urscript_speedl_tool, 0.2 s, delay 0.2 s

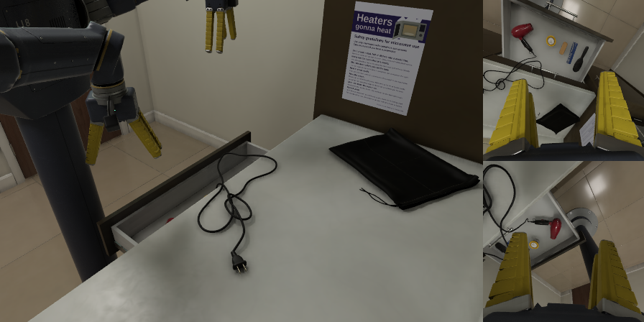R -266 442 680, 0 100 0, -99 0 -16, 110. L -62 310 1053, 0 100 0, 24 0 97, 110. Camera 1486, -1 56 83, 100 2 0

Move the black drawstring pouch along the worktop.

speedl(in_tool([0.008, 0.000, -0.006, 0.00, -0.01, -0.01]), a=5) # right
rq_move(0) # right
speedl(in_tool([0.000, 0.000, 0.000, 0.00, 0.00, 0.00]), a=5) # left
rq_move(0) # left
